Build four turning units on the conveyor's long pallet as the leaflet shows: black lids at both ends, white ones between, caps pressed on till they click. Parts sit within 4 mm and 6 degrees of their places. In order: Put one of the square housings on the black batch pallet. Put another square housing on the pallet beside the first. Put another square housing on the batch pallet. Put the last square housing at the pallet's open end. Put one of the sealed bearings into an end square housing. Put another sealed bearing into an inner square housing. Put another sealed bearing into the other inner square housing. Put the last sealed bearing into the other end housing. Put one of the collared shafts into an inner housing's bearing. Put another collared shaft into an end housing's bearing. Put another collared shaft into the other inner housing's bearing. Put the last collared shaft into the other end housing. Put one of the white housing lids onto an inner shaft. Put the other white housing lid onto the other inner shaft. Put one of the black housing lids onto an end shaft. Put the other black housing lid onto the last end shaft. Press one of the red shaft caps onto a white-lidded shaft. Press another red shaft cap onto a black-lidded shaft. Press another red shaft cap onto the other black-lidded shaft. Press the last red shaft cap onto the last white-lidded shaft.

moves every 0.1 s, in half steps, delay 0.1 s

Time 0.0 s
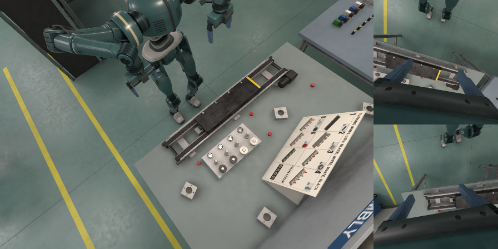C566 R428688376500600500572500570110e356629398 L515679437501600501572499569110e546642502

hold
B500501499
B501503496
B503507491
B504511486
B505514481
B507517477
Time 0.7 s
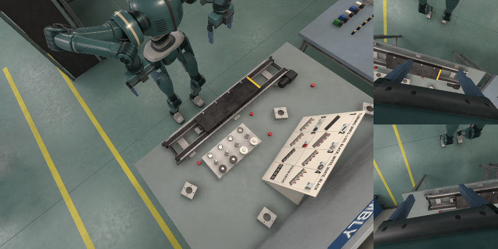C566 R427688378500600500574500568110e356629403 L516679435501600501574499567110e551642500

B508520473
B509524469
B510526466
B511529462
B512531459
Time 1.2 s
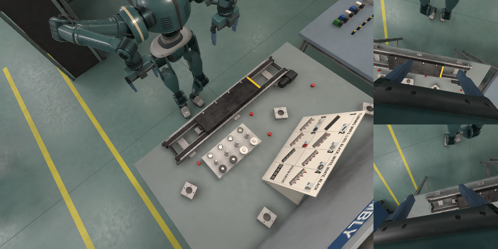C566 R426688383500600500581500559110e358629417 L521679431501600501581499558110e563642490

B514533456
B515534454
B515536452
B515537450
B515538449
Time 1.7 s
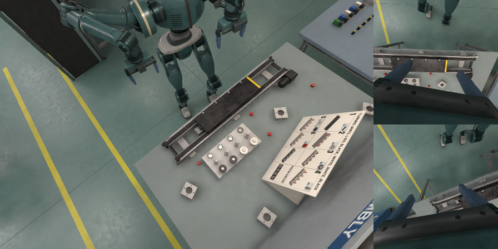C566 R425688392500600500590500544110e365629438 L527679423501600500590499544110e579642473

B516538448
B516538448
B516539448
B516538449
B515538450
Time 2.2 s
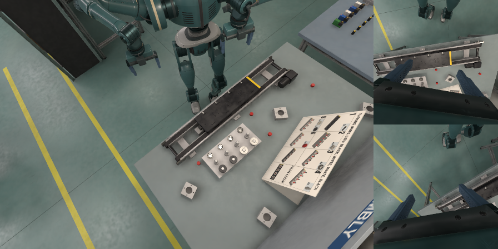C566 R426688402500600500597500526110e376629458 L532679413501600500597499526110e593642452

B515537450
B515536452
B514534454
B513532457
B512530460
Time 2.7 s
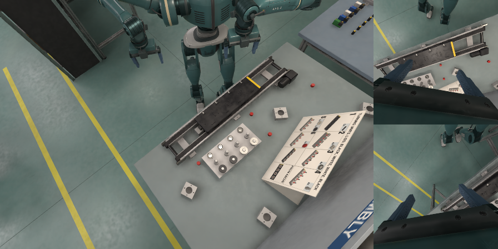C566 R429688411500600500600500508110e389629475 L535679402501600500600499508110e602642431

B511527464
B509524467
B508522471
B507519474
B506516478
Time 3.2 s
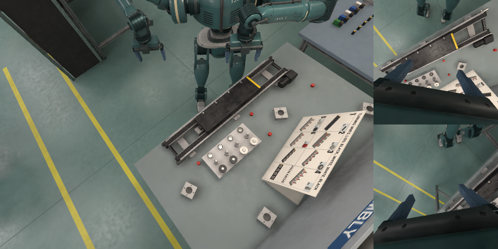C566 R432688417500600500600500496110e399629485 L535679395501600500600499495110e605642416

B505513483
B504510488
B502506493
hold
hold
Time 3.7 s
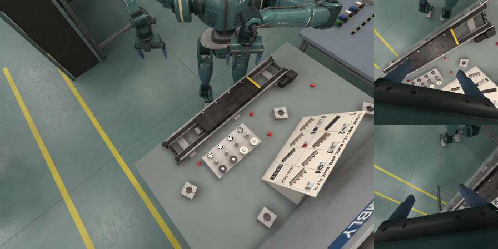C566 R433688419500600500600500491110e403629488 L536679392501600500600499490110e606642411

hold
hold
hold
hold
hold
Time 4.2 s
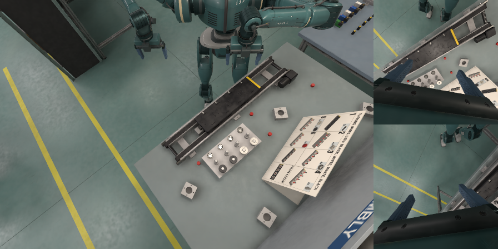C566 R433688419500600500600500491110e403629488 L536679392501600500600499490110e606642411

hold
L498502494498500501500
L497502486493498505500
L496504478490496508500
L495504468485496512500
L493504458482496515500
L494502447476496517500e524506507
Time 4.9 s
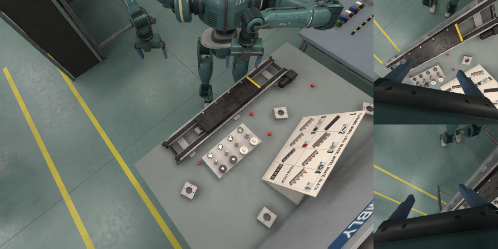C566 R433688419500600500600500491110e403629488 L534680387494599491600505493110e609644411

L493498439471494521500e524506508
L494494430468496522500e529510509
L499488424464498523500e531514510
L501480419457498524500e536516513
L504472416452500526500e540518516
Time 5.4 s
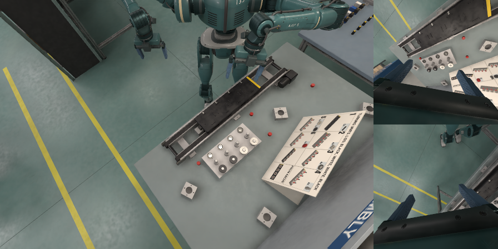C566 R433688419500600500600500491110e403629488 L533678368476590463597523492110e617647414

L507460417449502524500e540520516
L512450421444506522500e543522519
L515440429440510521500e544522523
L517434441438514518500e545522526
L521426457435516515500e546524528
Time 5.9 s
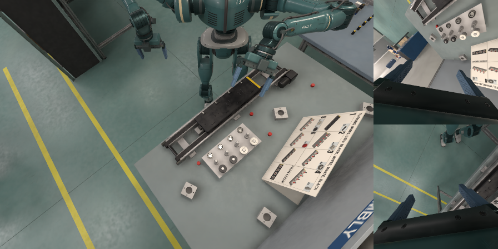C566 R433688419500600500600500491110e403629488 L536665347457554428590534472110e628653419

L521424476433520509500e545524531
L518424496432524505500e546526535
L514430516433528503500e542530534
L513436536434532500500e544526540
L511448554437534495500e539528539
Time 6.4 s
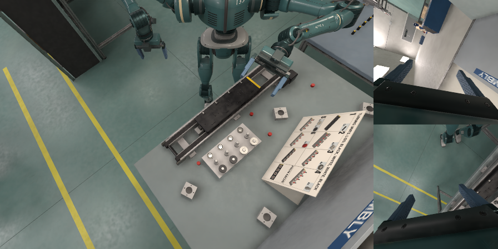C566 R433688419500600500600500491110e403629488 L540645346437503422578511438110e640659428

L509462567442536491500e535526539
L508482576448538485500
L508508582453540476500
L509534584461540469500e527520539
L512558583467538461500e525518540
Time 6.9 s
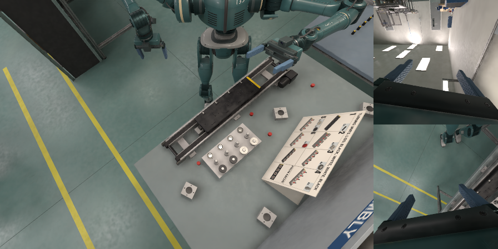C566 R433688419500600500600500491110e403629488 L543641365413482453550466420110e649665439

L521584577474534452500e525522542
L533604569481530447500e521516541
L547618560487526441500e522514543
L561626553494522436500
L577630543500516434500
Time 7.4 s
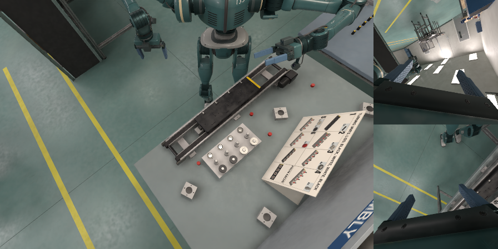C566 R433688419500600500600500491110e403629488 L551667384404521480503439421110e655670451

L591626536504510433500
L603620533508504433500
L613608530511500435500
L618594528511496437500
L619578526512492438500
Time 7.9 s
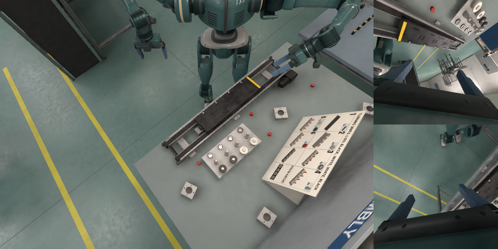C566 R433688419500600500600500491110e403629488 L578699394432573488465454419110e658670462

L618564526514490444500
L614550528514488448500
L605536526513486453500
L594526526511486458500
L583518524510488462500
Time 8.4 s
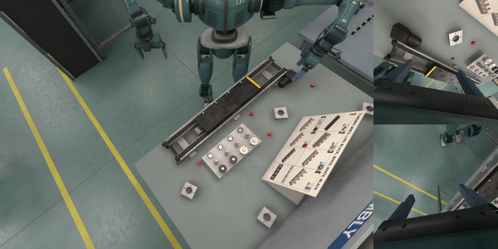C566 R433688419500600500600500491110e403629488 L609714401474596494459483411110e659671469

L569510522508490469500
L555506519507490476500
L541504515506492481500
L524500508504494488500
L512500504502498493500
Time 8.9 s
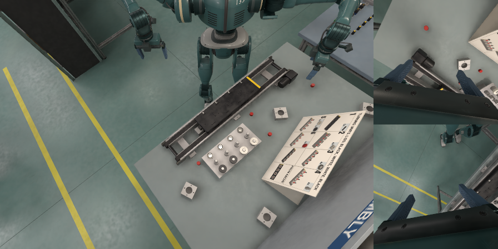C566 R433688419500600500600500491110e403629488 L624716406498600499465498406110e659671472

hold
hold
hold
L522508490499500496470
L545520478497500491500
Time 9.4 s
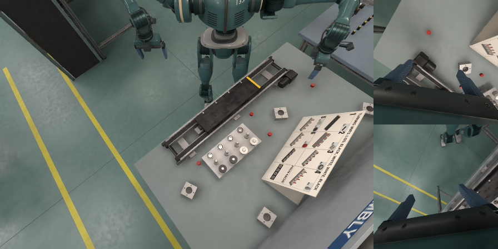C566 R433688419500600500600500491110e403629488 L627717406501600499465499406109e659671472

L571532466495500485500
L590540460493500479500
L597544455490500478500
L596546453489500476500
L595544451491500475500
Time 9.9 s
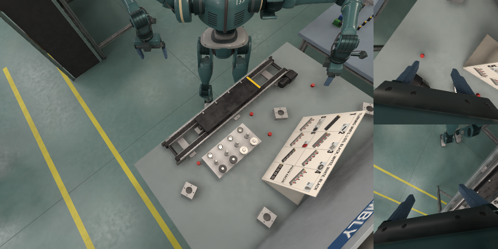C566 R433688419500600500600500491110e403629488 L650727395518598492465499406080e659671471

L594544448491500475500
L594544448489500474500
L595546449489500474500
L598546453491500475500
L600546454491500475500
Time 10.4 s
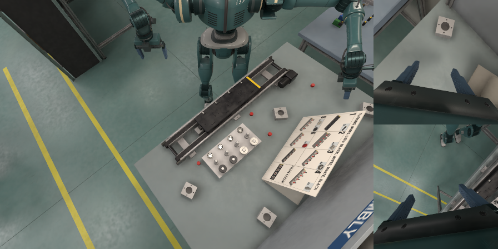C566 R433688419500600500600500491110e403629488 L675739382539591485465500406080e658674463

L598546454489500476500
L596546453489500476500
L583542458493500481500
L566536464496502489500
L544528476
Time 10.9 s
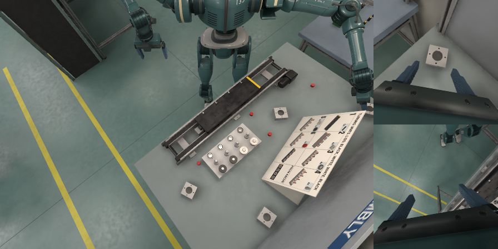C566 R433688419500600500600500491110e403629488 L699751370554582480465500406080e654680450

L526520484497500499500
L512510492
hold
hold
L500500500
hold
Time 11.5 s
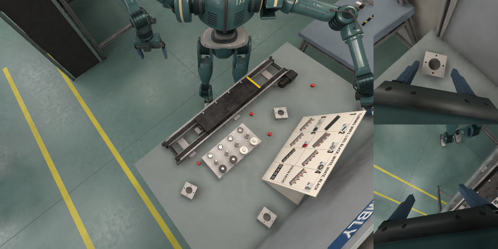C566 R433688419500600500600500491110e403629488 L702754368554581479465499406080e652682447

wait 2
L509518501
L518534502
L519536500
L516530497
L509516497
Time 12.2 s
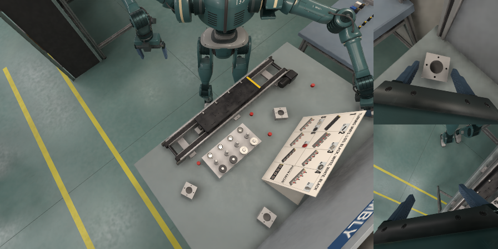C566 R433688419500600500600500491110e403629488 L706760368554581479465499406080e650685443

hold
L500500500
hold
L500500500500500500471
hold
hold
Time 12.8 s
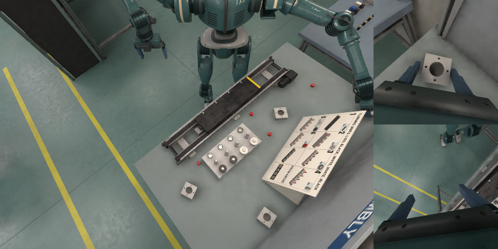C566 R433688419500600500600500491110e403629488 L706761368554581479465499406066e649686443

hold
hold
hold
L500480500
L499456498
L501426497
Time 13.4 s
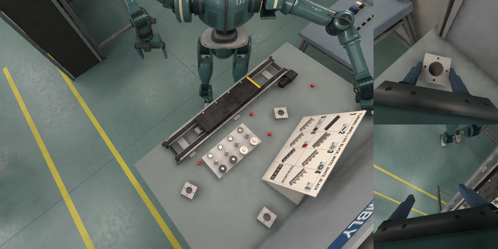C566 R433688419500600500600500491110e403629488 L706757368554581479465499406064e651684444

L496408499
L471418508500502500500
L440440515500506500500
L416468521500508500500
L404488523500510500500
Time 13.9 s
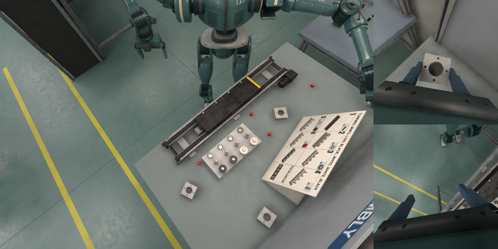C566 R433688419500600500600500491110e403629488 L695740371554581477462499408064e656676455

L395498527500510500500
L391498528500510500500
L390496524500510500500
L390496520501510502500
L390498518501512502500
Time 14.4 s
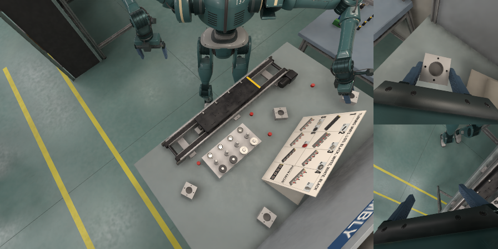C566 R433688419500600500600500491110e403629488 L667739377551581472453499412064e658674462

L390496518500512500500
L393498521500510500500
L395500522501510502500
L395502522501510502500
L395500522500510500500e491506463
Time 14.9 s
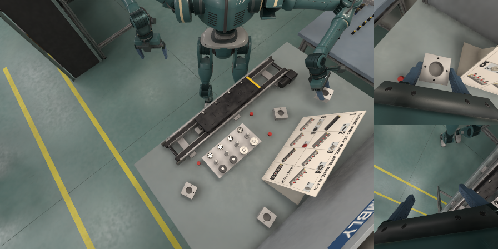C566 R433688419500600500600500491110e403629488 L639738383548581467444499417064e657676459

L394498523500512500500
L393496521500512500500
L395500522502510499500
L396502524500510500500
L395502527500510500500
